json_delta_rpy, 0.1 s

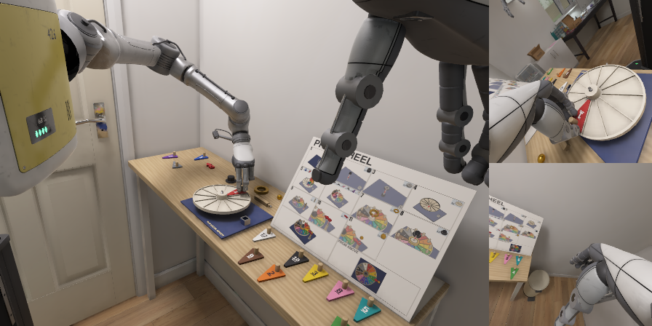R 514 -333 438, 0 0 -100, 100 0 0, 104, tips 9 -10 133, 25 112 135, 7 113 135, -11 113 131. L 516 380 61, 6 -7 -100, -3 100 -7, 17, tips 16 -34 134, 26 -67 135, 7 -67 136, -11 -43 70. Base. Camera 359 -524 519, 17 91 -38, 99 -16 5

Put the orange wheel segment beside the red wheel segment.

{"left": {"position": {"x": 0.3, "y": -0.9, "z": 5.5}}}
